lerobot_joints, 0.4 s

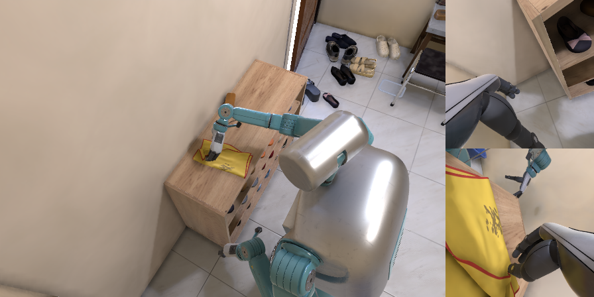R joints 65 18 -32 62 81 -80 -109, 647 -106 662, 37 29 -88, -45 89 10, 12, tips 15 33 125, 21 60 125, 4 60 125. L joints -3 24 -29 131 -13 -85 56, 342 191 543, -19 -7 -98, -92 -33 20, 96, tips 15 12 123, 21 -106 124, 4 -106 125. Torso joints 113. Camera 170 425 1853, 32 -42 -85, -86 -51 -7
{"right_j1.pos": 64.7, "right_j2.pos": 17.8, "right_j3.pos": -31.6, "right_j4.pos": 62.0, "right_j5.pos": 81.3, "right_j6.pos": -80.0, "right_j7.pos": -109.1, "right_grip.pos": 13, "right_thumb_x.pos": 15.3, "right_thumb_y.pos": 32.8, "right_thumb_z.pos": 124.6, "right_index_x.pos": 21.2, "right_index_y.pos": 60.0, "right_index_z.pos": 124.9, "right_middle_x.pos": 3.6, "right_middle_y.pos": 60.4, "right_middle_z.pos": 125.1, "left_j1.pos": -3.3, "left_j2.pos": 24.0, "left_j3.pos": -28.7, "left_j4.pos": 131.0, "left_j5.pos": -12.5, "left_j6.pos": -85.3, "left_j7.pos": 56.2, "left_grip.pos": 100, "left_thumb_x.pos": 15.2, "left_thumb_y.pos": 12.0, "left_thumb_z.pos": 123.1, "left_index_x.pos": 21.2, "left_index_y.pos": -105.6, "left_index_z.pos": 124.2, "left_middle_x.pos": 4.1, "left_middle_y.pos": -106.2, "left_middle_z.pos": 125.3, "t1.pos": 112.9}

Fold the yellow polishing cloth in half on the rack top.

{"right_j1.pos": 63.0, "right_j2.pos": 17.7, "right_j3.pos": -30.3, "right_j4.pos": 62.7, "right_j5.pos": 83.4, "right_j6.pos": -79.1, "right_j7.pos": -117.5, "right_grip.pos": 12, "right_thumb_x.pos": 15.4, "right_thumb_y.pos": 33.4, "right_thumb_z.pos": 124.9, "right_index_x.pos": 21.1, "right_index_y.pos": 60.1, "right_index_z.pos": 124.8, "right_middle_x.pos": 3.4, "right_middle_y.pos": 60.6, "right_middle_z.pos": 125.0, "left_j1.pos": -3.3, "left_j2.pos": 24.0, "left_j3.pos": -28.7, "left_j4.pos": 131.0, "left_j5.pos": -12.5, "left_j6.pos": -85.3, "left_j7.pos": 56.2, "left_grip.pos": 100, "left_thumb_x.pos": 15.2, "left_thumb_y.pos": 12.0, "left_thumb_z.pos": 123.1, "left_index_x.pos": 21.2, "left_index_y.pos": -105.6, "left_index_z.pos": 124.2, "left_middle_x.pos": 4.1, "left_middle_y.pos": -106.2, "left_middle_z.pos": 125.3, "t1.pos": 112.9}
